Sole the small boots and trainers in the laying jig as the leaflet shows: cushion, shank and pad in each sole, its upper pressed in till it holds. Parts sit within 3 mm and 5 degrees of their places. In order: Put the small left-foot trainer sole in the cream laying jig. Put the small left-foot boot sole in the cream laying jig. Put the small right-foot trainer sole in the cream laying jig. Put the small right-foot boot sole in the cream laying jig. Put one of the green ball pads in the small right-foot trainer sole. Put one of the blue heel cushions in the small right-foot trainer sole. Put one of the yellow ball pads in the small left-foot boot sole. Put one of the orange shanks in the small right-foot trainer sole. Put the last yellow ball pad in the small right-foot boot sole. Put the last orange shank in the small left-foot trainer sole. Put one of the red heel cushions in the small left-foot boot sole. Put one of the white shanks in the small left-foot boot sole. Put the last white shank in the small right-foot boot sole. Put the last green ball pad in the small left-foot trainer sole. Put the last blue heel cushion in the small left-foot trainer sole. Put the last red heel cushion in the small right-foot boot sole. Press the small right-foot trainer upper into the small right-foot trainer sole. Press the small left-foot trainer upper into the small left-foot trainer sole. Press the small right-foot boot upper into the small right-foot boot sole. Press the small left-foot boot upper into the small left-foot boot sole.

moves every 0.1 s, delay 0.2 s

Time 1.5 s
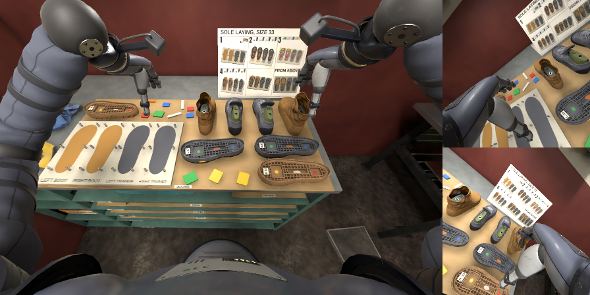C555 R552566332500600500500500600096t515488623i521606624m504606625r487607622l472604602e619558287 L452575343500600500500500400096t515512623i521394624m504394625r487393622l472396602e391573294 E500554

hold
R500498500 L500497500
R500492500e500492500 L500491500e500492500
R500483500e500483500 L500484500e500483499
R500477499e500477500 L500478499e500478500
R500474499e499477502 L500474499e501476502
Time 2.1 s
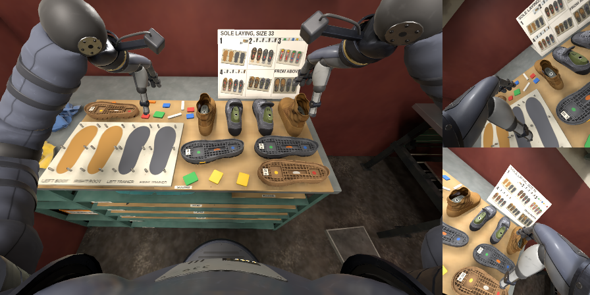C555 R552566332500600500500500600096t515488623i521606624m504606625r487607622l472604602e619559287 L452574343500600500500500400096t515512623i521394624m504394625r487393622l472396602e391574294 E500554

R500476499e499479501 L500476500e501478502
R500481500e500481500 L500481500e500481500
R500482501e500481500 L500482500e500482500
R500482500e500482500 L500482500e500482500
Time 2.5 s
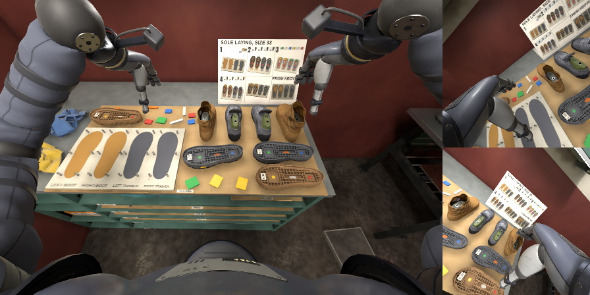C555 R552564332500600500500500600096t515488623i521606624m504606625r487607622l472604602e619558288 L452573343500600500500500400096t515512623i521394624m504394625r487393622l472396602e391573295 E500554

R500482499e500483500 L500482500e500482500
R500483499e500483499 L500483500e500483499
R500487500e502484498 L500487500e498485497
Re503491497
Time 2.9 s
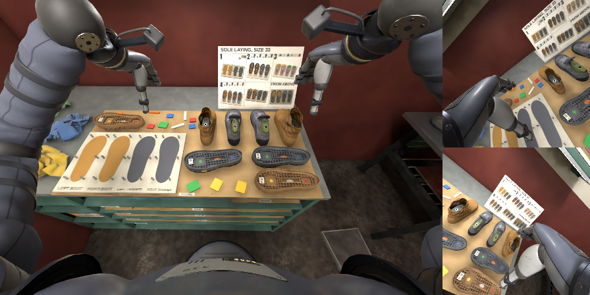C555 R552564332500600500500500600096t515488623i521606624m504606625r487607622l472604602e619558288 L452573343500600500500500400096t515512623i521394624m504394625r487393622l472396602e391573295 E500554

hold
hold
hold
hold
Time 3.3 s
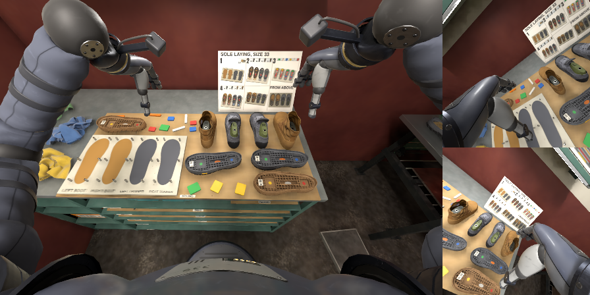C555 R552566332500600500500500600096t515488623i521606624m504606625r487607622l472604602e620558287 L452575343500600500500500400096t515512623i521394624m504394625r487393622l472396602e391573294 E500554

L500499499
B500500496
B501500489
B501500481
B502500474
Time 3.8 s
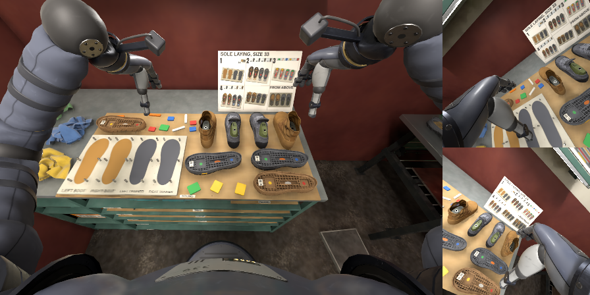C555 R552566332500600500500500600096t515488623i521606624m504606625r487607622l472604602e620558287 L452574343500600500500500400096t515512623i521394624m504394625r487393622l472396602e392573295 E500554

B502500467
B503500461
R501500499 L501500500 B503500454
B504500448
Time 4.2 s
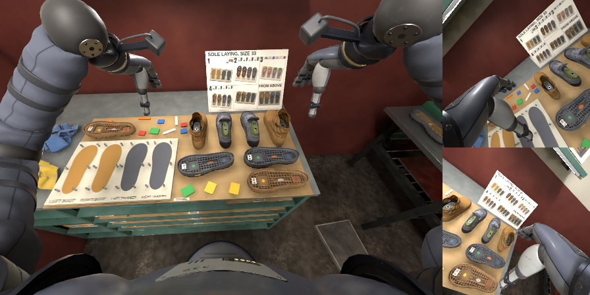C555 R552566332500600500500500600096t515488623i521606624m504606625r487607622l472604602e621558285 L452575343500600500500500400096t515512623i521394624m504394625r487393622l472396602e392573296 E500554

B504500442
L502499500 B504500437
B505500433
R501499499 B505500429
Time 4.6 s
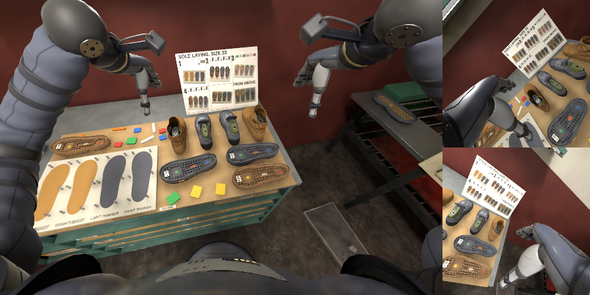C555 R553566332500600500500500600096t515488623i521606624m504606625r487607622l472604602e620558287 L452575343500600500500500400096t515512623i521394624m504394625r487393622l472396602e391573294 E500554

L500500500 B505500425
B505500423
R501500499 B506500421
B506500419
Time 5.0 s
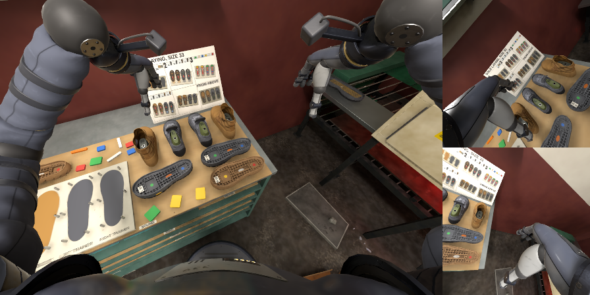C555 R553566332500600500500500600096t515488623i521606624m504606625r487607622l472604602e620558287 L453574343500600500500500400096t515512623i521394624m504394625r487393622l472396602e392573294 E500554

B506500417
B506499417
B506499418
B505499420
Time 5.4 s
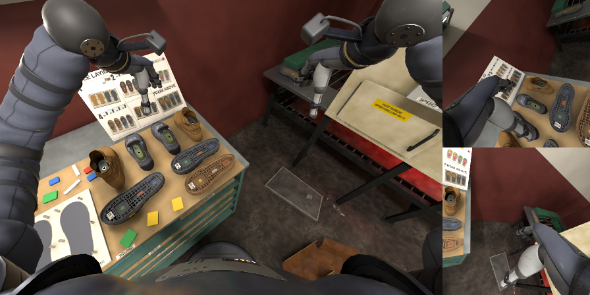C555 R553566332500600500500500600096t515488623i521606624m504606625r487607622l472604602e620558286 L453575343500600500500500400096t515512623i521394624m504394625r487393622l472396602e392573294 E500554

B505499422
B505499425
B505499428
B505500432
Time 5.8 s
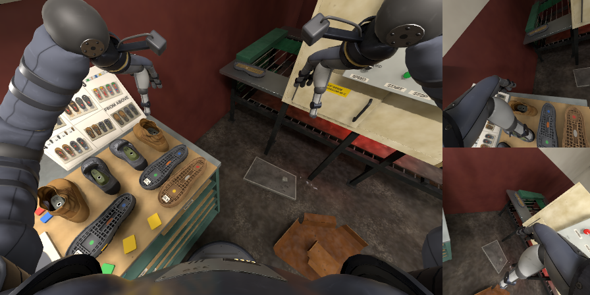C555 R553566332500600500500500600096t515488623i521606624m504606625r487607622l472604602e620558286 L453575343500600500500500400096t515512623i521394624m504394625r487393622l472396602e391573294 E500554

B505500437
B504500442
R499499500 B504500447
B503500454
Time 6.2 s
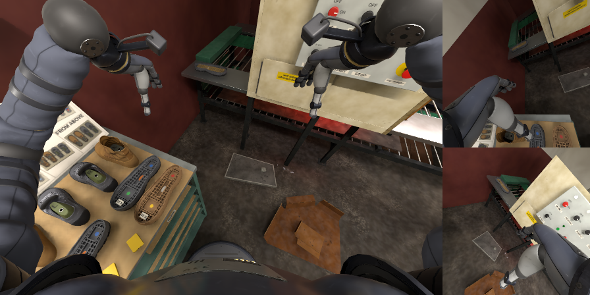C555 R553566332500600500500500600096t515488623i521606624m504606625r487607622l472604602e620558286 L453574343500600500500500400096t515512623i521394624m504394625r487393622l472396602e391573294 E500554

B503500460
B502500467
R499500500 L498500499 B502500473
B501500481
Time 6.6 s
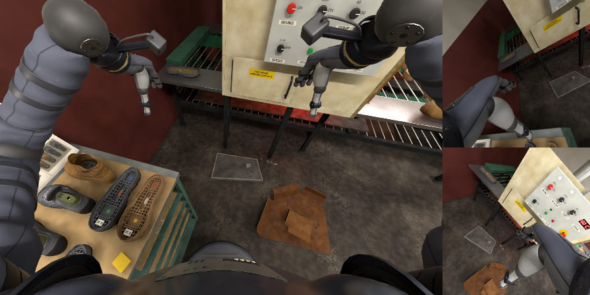C555 R553566332500600500500500600096t515488623i521606624m504606625r487607622l472604602e620558287 L453574343500600500500500400096t515512623i521394624m504394625r487393622l472396602e391573294 E500554

B501500488
R498500500 B499500495
B491500493
B476500485
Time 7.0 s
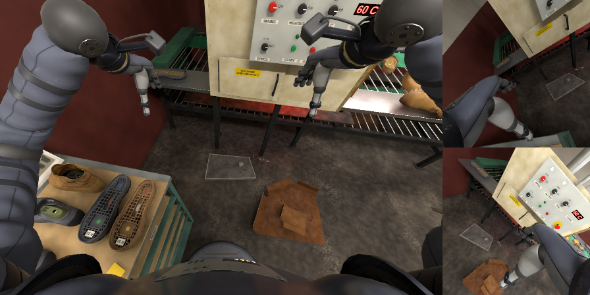C555 R553566332500600500500500600096t515488623i521606624m504606625r487607622l472604602e619558287 L452574343500600500500500400096t515512623i521394624m504394625r487393622l472396602e391573294 E500554

B461501475
R503496490 B452501468
R503496488 B450501467
B455501470
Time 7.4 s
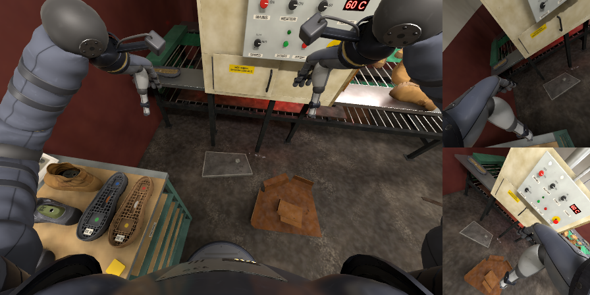C555 R552567332500600499500501600096t515488623i521606624m504606625r487607622l472604602e620558284 L452575342500600499500499400096t515512623i521394624m504394625r487393622l472396602e392573291 E500554

B466501477
B482500488
B496500501
B501500512
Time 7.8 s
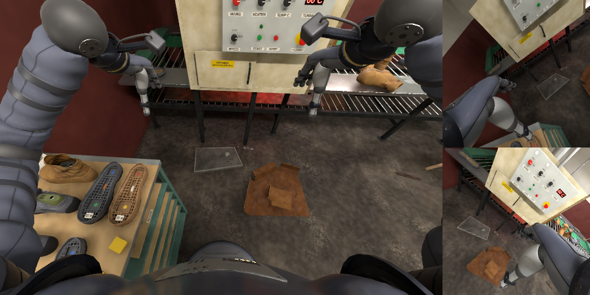C554 R552565333500600501500499600096t515488623i521606624m504606625r487607622l472604602e619558289 L452574343500600501500501400096t515512623i521394624m504394625r487393622l472396602e391573296 E500554

B501500522
R498498497 L498498497 B500500531
B500500540
R498499499 B500500549
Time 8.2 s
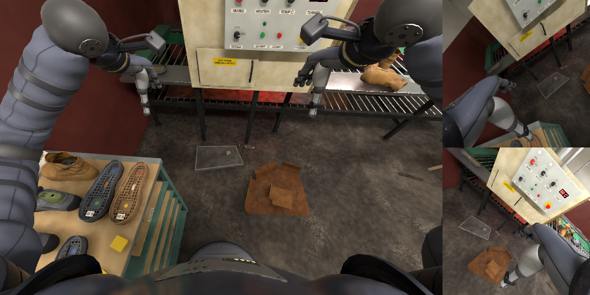C555 R552566332500600500500500600096t515488623i521606624m504606625r487607622l472604602e618558288 L452575343500600500500500400096t515512623i521394624m504394625r487393622l472396602e390573292 E500554

L499501501 B500500556
B500500563
R499500500 B500500568
L499499498 B500500573
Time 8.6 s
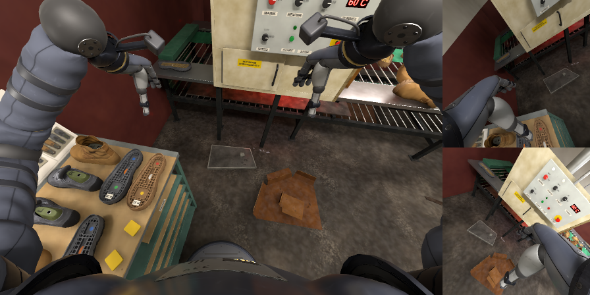C555 R552566332500600500500500600096t515488623i521606624m504606625r487607622l472604602e619558287 L452574343500600500500500400096t515512623i521394624m504394625r487393622l472396602e391573294 E500554

B500500576
L499500499 B500500578
B500500578
L500500500 B500500578
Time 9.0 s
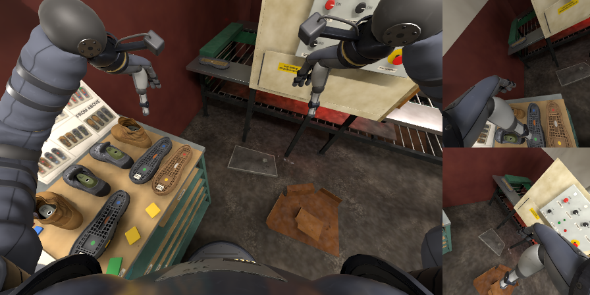C555 R552566332500600500500500600096t515488623i521606624m504606625r487607622l472604602e619558288 L452574343500600500500500400096t515512623i521394624m504394625r487393622l472396602e391573294 E500554

B500500576
B500500572
B500500567
B500500561
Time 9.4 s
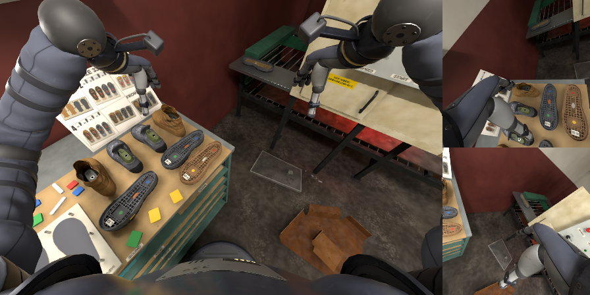C555 R552566332500600500500500600096t515488623i521606624m504606625r487607622l472604602e619558287 L452574343500600500500500400096t515512623i521394624m504394625r487393622l472396602e391573294 E500554

B500500554
B500500546
L502500500 B500500537
B500500528
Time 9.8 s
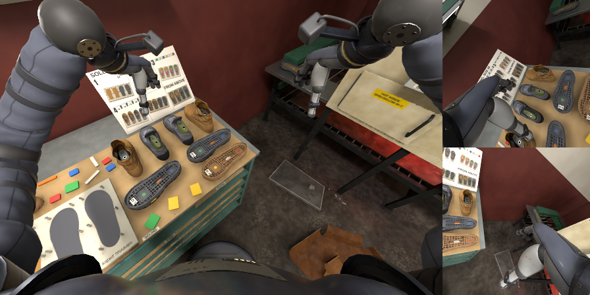C555 R552566332500600500500500600096t515488623i521606624m504606625r487607622l472604602e619558287 L452574343500600500500500400096t515512623i521394624m504394625r487393622l472396602e391573294 E500554

R502500500 B500500518
B500500508
R502500499 L502499500
hold
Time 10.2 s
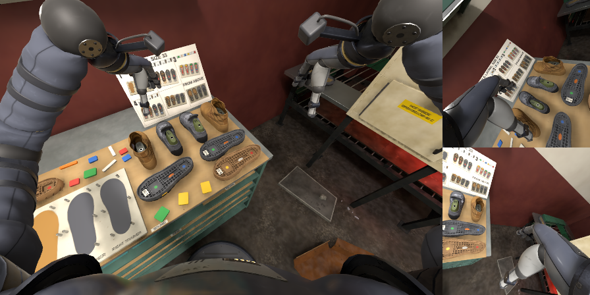C555 R552566332500600500500500600096t515488623i521606624m504606625r487607622l472604602e620558287 L452575343500600500500500400096t515512623i521394624m504394625r487393622l472396602e391573294 E500554

hold
hold
hold
E505500
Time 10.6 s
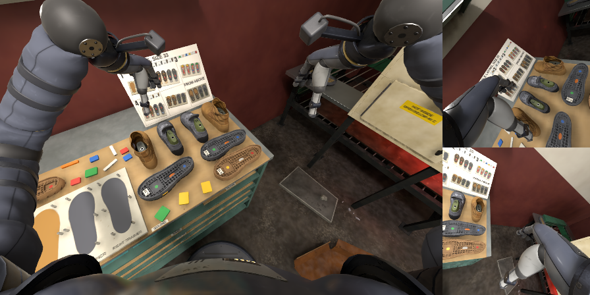C555 R552566332500600500500500600096t515488623i521606624m504606625r487607622l472604602e619558287 L452574343500600500500500400096t515512623i521394624m504394625r487393622l472396602e391573294 E500554

E526500
E557499
E590499
E613499
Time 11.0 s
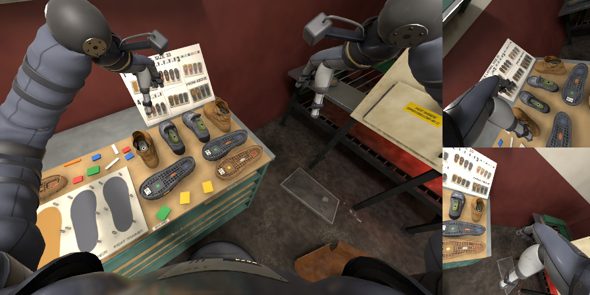C555 R556566331500600500504500600096t515488623i521606624m504606625r487607622l472604602e621558283 L456574344500600500496500400096t515512623i521394624m504394625r487393622l472396602e393573298 E502554

E621499
E612499
E587499
E552499
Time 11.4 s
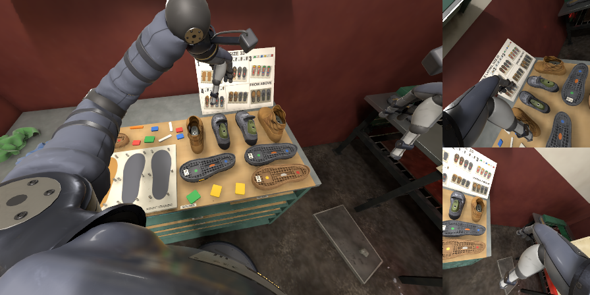C554 R594566297500600500546500589096t515488623i521606624m504606625r487607622l472604602e633558227 L509574352500600500454500411096t515512623i521394624m504394625r487393622l472396602e433573337 E527554

hold
hold
hold
hold
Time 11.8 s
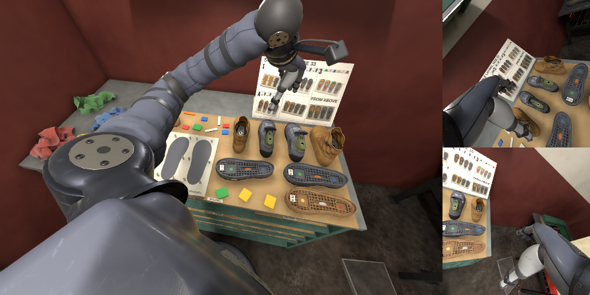C554 R610566267500600500570500572096t515488623i521606624m504606625r487607622l472604602e626558188 L545575344500600500430500429096t515512623i521394624m504394625r487393622l472396602e467573352 E544553

hold
hold
R506501491500502500500e499495486 L497509498500496500500e492499501
R513503481500505500500e497492471 L494521496500492500500t500499500r500501500l500501500e486498501
R519505471500508500500e494495461 L491533494500488500500t500495502i500503501m500502500e480497501
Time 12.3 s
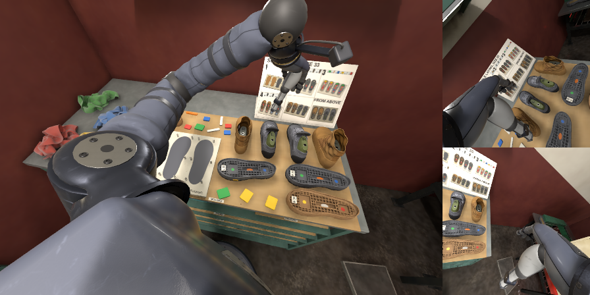C554 R611566264500600500571500570096t515488623i521606624m504606625r487607622l472604602e626557184 L546576343500600500431500427096t515512623i521394624m504394625r487393622l472396602e467573352 E545553

R524506463500510500500 L487542492500484500500t500498501i500502501r500502500l500501501e477495501
R528506458500511500500 L486548490500482500500l500502502e483497500
R530505456500512500500 L486550489500481500500i500501500m500502500r500502500e492508498
R530505456500512500500 L485552490500480500500l500501501e497520495
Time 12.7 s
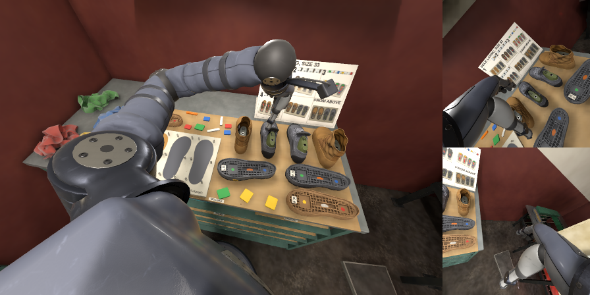C554 R620569252500600500579500561096t515488623i521606624m504606625r487607622l472604602e623556170 L542591341500600500446500416096t515509624i521396625m504395625r487395622l472397603e461572352 E545553

R530505458500512500500 L485552489500481500500t500498501m500501500r500502500e500526492
R528504459500512500500 L485551488500481500500t500499500i500498499m500501500e501528491
R524503462500511500500 L486550489500481500500t500498500i500498499m500502500r500502500l500501500e503527490
R518503471500508499500 L489549490500483501500t500495501i500496499m500501500r500501500l500501500
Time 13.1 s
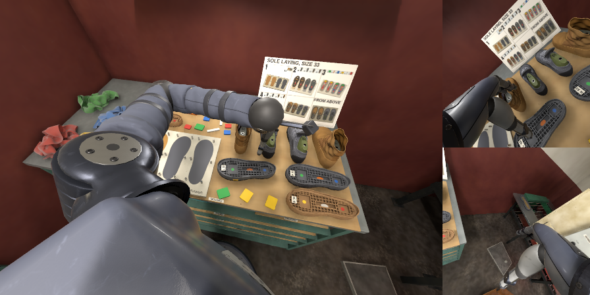C554 R633571232500600500589500545096t515488623i521606624m504606625r487607622l472604602e614554148 L535614336500600500474500404095t515509624i521401626m504397625r488397622l472398604e458579350 E545553

R513503480499506499500 L491546493500487501500t500499501i500496499m500501500l500499500
R507502490 L495536496500493500500t500497501m500501500l500499500
R502501498500501500500 L498523499t500494501i500501500m500503500
L499511500t500489502i500504501m500503500
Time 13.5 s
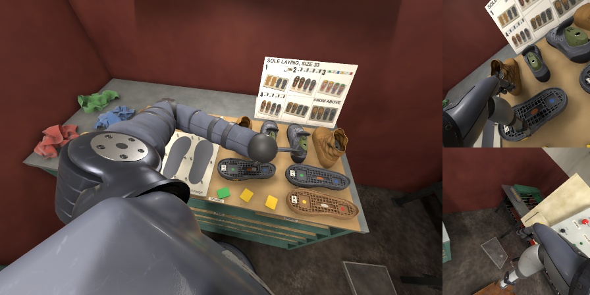C554 R641572221500600500594500534096t515488623i521606624m504606625r487607622l472604602e605551137 L530635332500600500496500400092t515506625i521399626m504398625r488398622l472398604e459591346 E545553

L500503500500500500500t500504499i500499500m500499500
L500500500m500498500
hold
R500500500 L500501500
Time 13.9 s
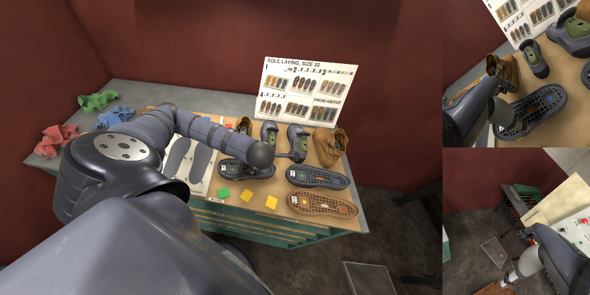C554 R641572221500600500594500534096t515488623i521606624m504606625r487607622l472604602e604551136 L530640332500600500497500400087t515502626i521400626m504400625r488398622l472399604e458593344 E545553

L501507499
L503515498
L503520498
L501522499
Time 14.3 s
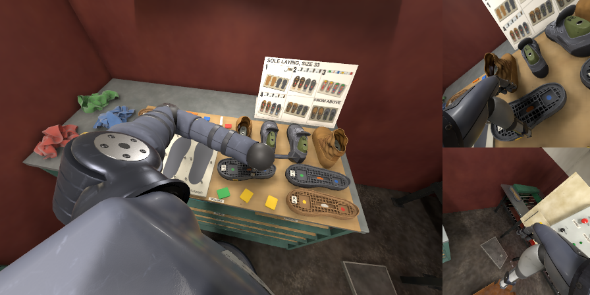C554 R641572221500600500594500534096t515488623i521606624m504606625r487607622l472604602e604551136 L531642332500600500497500400093t515507625i521399626m504399625r488398622l472399604e458594344 E545553

L500520499e500504498
L501515500
L501508500
hold
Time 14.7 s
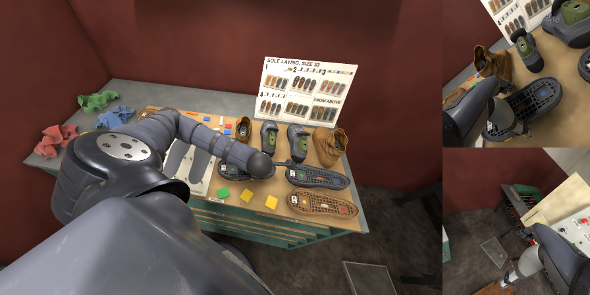C554 R641572220500600500594500534096t515488623i521606624m504606625r487607622l472604602e604551136 L531651331500600500497500400093t515507625i521399626m504399625r488398622l472399604e458597342 E545553

hold
Lt500497500i500503500m500504500r500504500l500503502
Lt500496500m500505500r500505500
Lt500496500i500503500m500505500r500505500l500503502
Lt500496499i500503499m500505500r500505500
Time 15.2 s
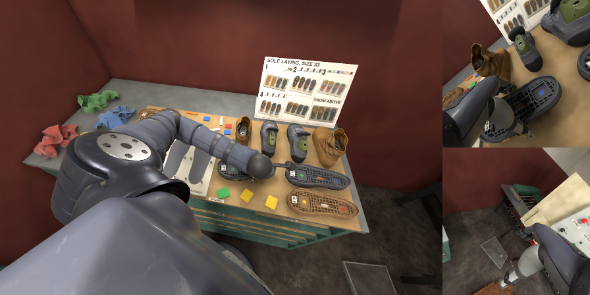C554 R641572221500600500594500534096t515488623i521606624m504606625r487607622l472604602e604551137 L531652331500600500497500400091t515506625i521400626m504400625r488399622l472399604e459597342 E545553

Lt500496500i500503500m500505500r500505500l501503501
Lt500496500i500503500m500505500r500501500l500505502
Lt500499500i500505500m500505500l500505502
Li500504500m500500501l500506501
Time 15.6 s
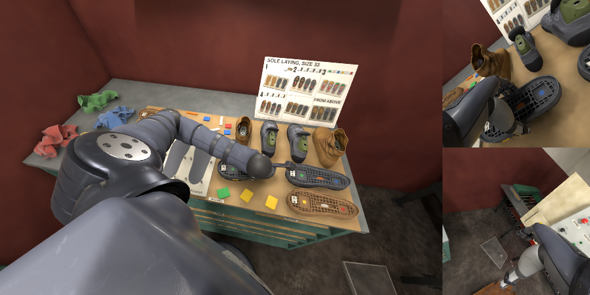C554 R641572221500600500594500534096t515488623i521606624m504606625r487607622l472604602e604551136 L531652331500600500497500400080t515501624i521405625m504407625r488405621l472405607e459597342 E545553

Li500504500l500504500
Li500504500l500503500
L500499500t500497500i500499500m500500499l499496499
L500494500t500484501i500506500m500504499r500502500
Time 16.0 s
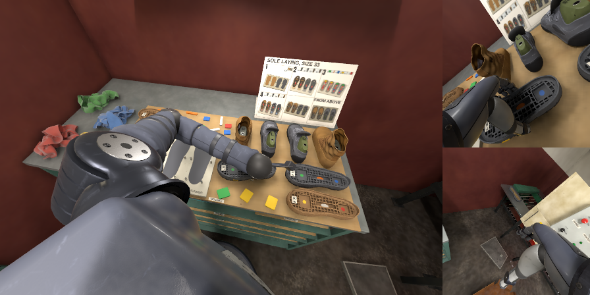C554 R641572221500600500594500534096t515488623i521606624m504606625r487607622l472604602e604551136 L531652331500600500497500400078t515501624i521409626m504407626r488405621l473415610e458597342 E545553

L501487500t501469499i500513500m500508499r500504500
L500480501t501462496i500520500m500510500r500506501
L500476500m500510499r500507501
L500477500t501464495i500522499m500512499
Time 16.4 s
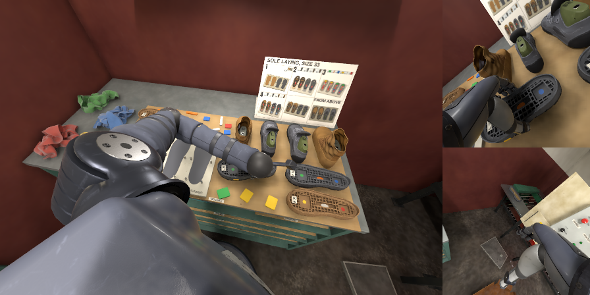C554 R641572220500600500594500534096t515488623i521606624m504606625r487607622l472604602e604551136 L532649331500600500497500400073t516497625i521409625m504408625r488405621l472412610e459597342 E545553

L500482499r500506500l500501500
L500490500t500464495
hold
hold
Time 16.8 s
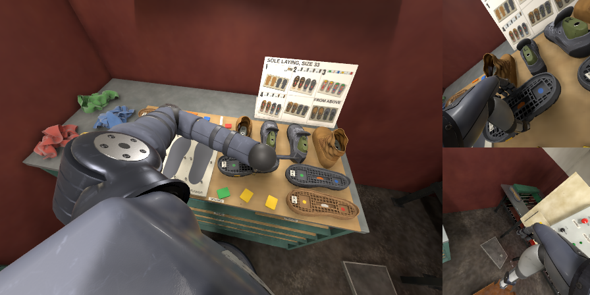C554 R641572221500600500594500534096t515488623i521606624m504606625r487607622l472604602e604551136 L531640331500600500497500400072t516496625i521410626m504408626r487406622l472412610e459594344 E545553

hold
L499489500
L499476500e504488506
L500464500e509468516
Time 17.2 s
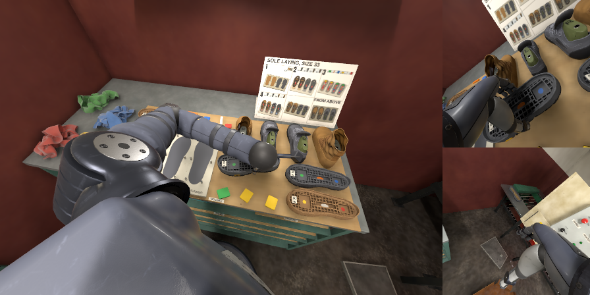C554 R641572220500600500594500534096t515488623i521606624m504606625r487607622l472604602e604551136 L531639331500600500497500400072t516496625i521410626m504408626r487406622l473416611e460594344 E545553

L500456502e512449522
L501452511500503501500e503448519
L504454520500507501500e492460512
L507464532500511501500
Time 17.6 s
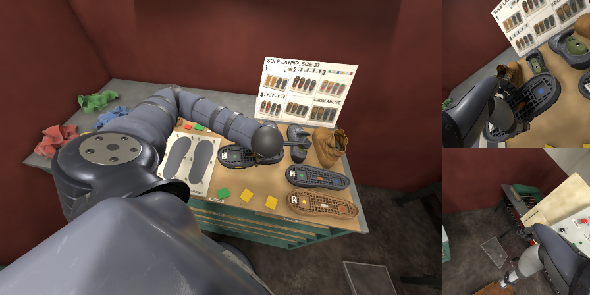C554 R641573220500600500594500534096t515488623i521606624m504606625r487607622l472604602e604551136 L532620333500600500495501400072t516496625i521410626m504408626r487406622l473416611e463576351 E545553

L510476543500515501500
L511487550500517501500t499463495r501506500
L510495553500518501500
L501500552501521501500
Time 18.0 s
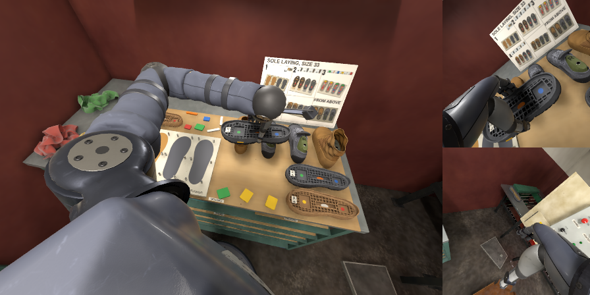C554 R641572220500600500594500534096t515488623i521606624m504606625r487607622l472604602e604551136 L536608351498600500474500403072t516496625i521410626m504408626r487406622l473416611e454566353 E545553

L488500549501524500500
L470499540501525500500
L456499530502525500500
L449498521502525500500
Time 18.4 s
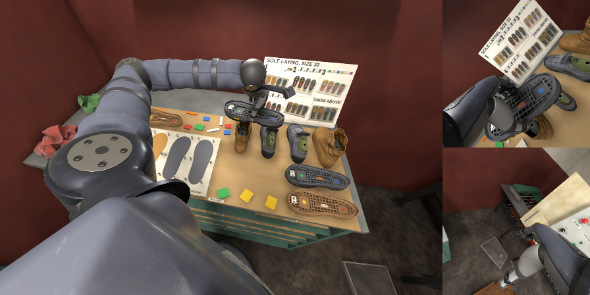C554 R641573220500600500594500534096t515488623i521606624m504606625r487607622l472604602e604551136 L533608370497600501447499415072t515496625i521410626m504408626r488407621l473416611e442564351 E545553

L447498513502524501500
L447500505501522501500r500506500
L448501499501522500500
L448501494501521500500
